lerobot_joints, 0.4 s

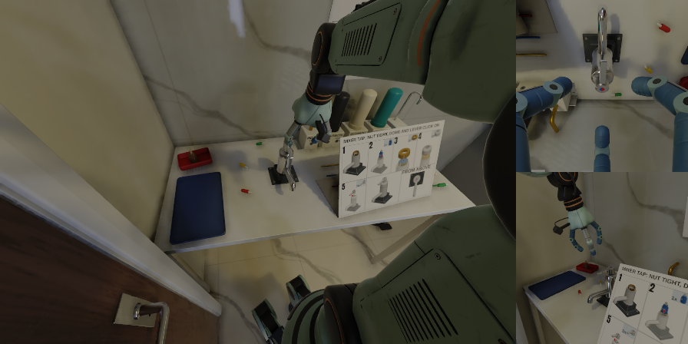R joints 28 -13 111 7 54 -68, 362 -174 298, 29 -13 -95, 77 62 16, 69, tips 0 -43 147, 37 21 147, -36 21 147. Torso joints 205. Base. Camera 43 169 632, 57 -35 -74, -52 -85 0
{"j1.pos": 28.2, "j2.pos": -13.0, "j3.pos": 111.4, "j4.pos": 7.4, "j5.pos": 53.9, "j6.pos": -67.7, "grip.pos": 49, "thumb_x.pos": 0.0, "thumb_y.pos": -43.0, "thumb_z.pos": 146.7, "index_x.pos": 37.1, "index_y.pos": 21.4, "index_z.pos": 146.6, "middle_x.pos": -36.5, "middle_y.pos": 21.4, "middle_z.pos": 147.0, "t1.pos": 205.0, "forward.pos": 0.0, "left.pos": 0.0, "turn_left.pos": 0.0}

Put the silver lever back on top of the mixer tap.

{"done": true}
